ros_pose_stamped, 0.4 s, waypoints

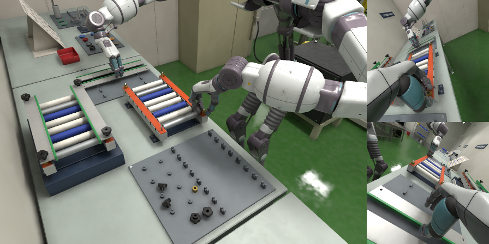R 706 -408 53, 0 2 -100, -1 100 2, 53, tips 21 22 153, 34 94 155, 9 95 155. L 533 132 86, 0 -1 -100, -35 94 -1, 18, tips 20 -38 153, 33 -77 154, 9 -76 154. Base. Camera 1034 774 723, -40 -64 -66, -85 53 0
right_pose: {position: {x: 0.7064, y: -0.4081, z: 0.0531}, orientation: {x: 0.004, y: -1.000, z: -0.011, w: 0.000}}
right_gripper: {position: 0.0525}
right_thumb: {thumb_x: 0.0213, thumb_y: 0.0216, thumb_z: 0.1535}
right_index: {index_x: 0.0340, index_y: 0.0940, index_z: 0.1550}
right_middle: {middle_x: 0.0092, middle_y: 0.0949, middle_z: 0.1546}
left_pose: {position: {x: 0.5327, y: 0.1321, z: 0.0857}, orientation: {x: 0.177, y: -0.984, z: 0.005, w: 0.001}}
left_gripper: {position: 0.0178}
left_thumb: {thumb_x: 0.0200, thumb_y: -0.0381, thumb_z: 0.1528}
left_index: {index_x: 0.0333, index_y: -0.0766, index_z: 0.1541}
left_middle: {middle_x: 0.0088, middle_y: -0.0760, middle_z: 0.1544}
base: {forward: 0.0000, left: 0.0000, turn_left: 0.000}

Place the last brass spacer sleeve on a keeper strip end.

right_pose: {position: {x: 0.7064, y: -0.4082, z: 0.0529}, orientation: {x: 0.004, y: -1.000, z: -0.011, w: 0.000}}
right_gripper: {position: 0.0531}
right_thumb: {thumb_x: 0.0215, thumb_y: 0.0215, thumb_z: 0.1534}
right_index: {index_x: 0.0340, index_y: 0.0941, index_z: 0.1550}
right_middle: {middle_x: 0.0090, middle_y: 0.0945, middle_z: 0.1545}
left_pose: {position: {x: 0.5327, y: 0.1321, z: 0.0937}, orientation: {x: 0.177, y: -0.984, z: 0.004, w: 0.001}}
left_gripper: {position: 0.0217}
left_thumb: {thumb_x: 0.0212, thumb_y: -0.0370, thumb_z: 0.1527}
left_index: {index_x: 0.0333, index_y: -0.0795, index_z: 0.1541}
left_middle: {middle_x: 0.0088, middle_y: -0.0798, middle_z: 0.1540}
base: {forward: -0.0001, left: 0.0000, turn_left: 0.000}
